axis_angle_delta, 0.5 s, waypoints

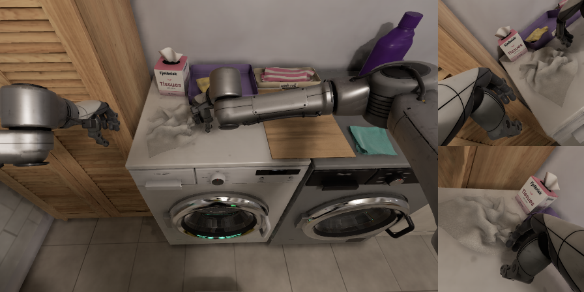R 664 55 50, -1 0 -100, 86 51 -1, 35, tips 14 25 134, 25 77 135, 7 76 135, -11 77 131. L 560 317 108, 8 -2 -100, -99 7 -8, 42, tips 14 -22 134, 25 -79 135, 6 -81 135, -11 -80 131. Base. Head 0 49. Camera 133 3 548, 66 0 -75, 0 -100 0

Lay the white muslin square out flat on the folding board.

right position: 1.2 -3.1 2.5; rotation: 0.28 -0.37 0.89 7.4; gripper: 3.9; thumb: 0.0 -0.2 0.0; index: 0.0 0.2 0.0; middle: 0.0 0.2 0.0; ring: 0.0 0.2 0.0
left position: 0.7 -5.7 -2.4; rotation: 0.02 0.15 0.99 17.9; gripper: 4.0; thumb: 0.0 -0.1 0.0; middle: 0.0 0.3 0.0; ring: 0.0 0.0 0.0
base: 0.0 0.0 0.0
